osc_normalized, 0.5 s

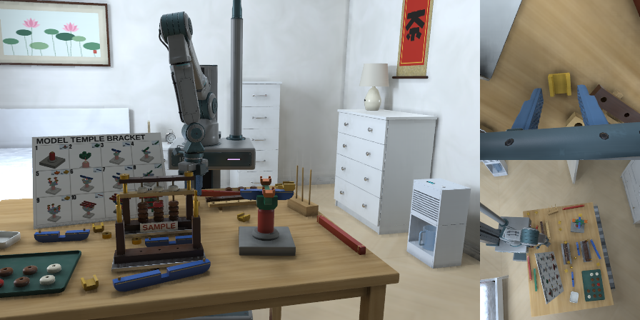R 334 -16 812, 0 0 -100, -80 61 0, 44. Base. Camera 1716 80 1217, -98 5 -20, 5 100 1

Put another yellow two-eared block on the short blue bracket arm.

[-0.004, -0.009, -0.081, 0.006, 0.000, -0.001, 0.20, 0.000, 0.000, 0.000]
